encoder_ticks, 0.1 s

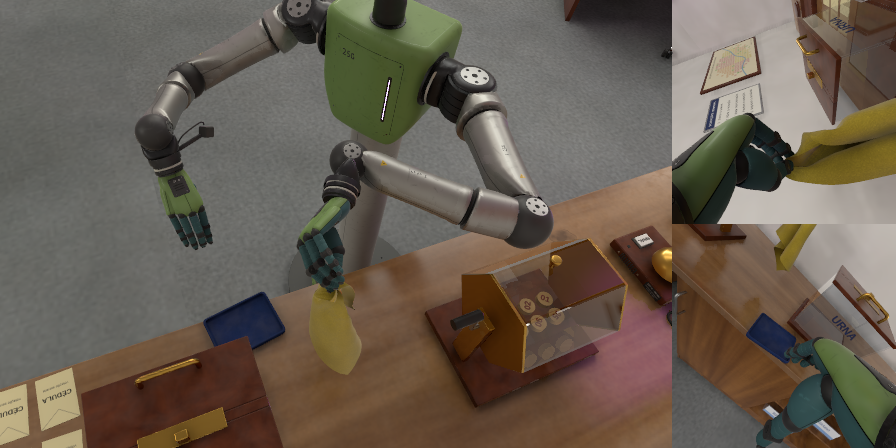R joints 56 36 -44 94 78 -79 -24, 569 -130 170, 1 0 -100, 39 92 0, 96, tips 15 -12 123, 21 106 124, 4 106 125, -13 107 122, -28 104 102. L joints 93 47 -84 121 16 -97 13, 596 260 374, 48 81 -34, -88 46 -12, 0, tips 15 -44 122, 22 -55 127, 4 -52 125, -13 -47 121, -27 -49 110. Camera 928 447 1094, -49 -29 -82, -59 81 6
2688,2461,1544,3122,2934,1144,1777,96,15,-12,123,21,106,124,4,106,125,-13,107,122,-28,104,102,3102,2579,1096,3420,2235,939,2195,0,15,-44,122,22,-55,127,4,-52,125,-13,-47,121,-27,-49,110

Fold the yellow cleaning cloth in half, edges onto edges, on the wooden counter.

2688,2461,1544,3122,2934,1144,1777,96,15,-12,123,21,106,124,4,106,125,-13,107,122,-28,104,102,3103,2579,1096,3420,2236,939,2194,0,21,-80,100,19,-28,113,5,-41,119,-13,-47,121,-27,-49,110
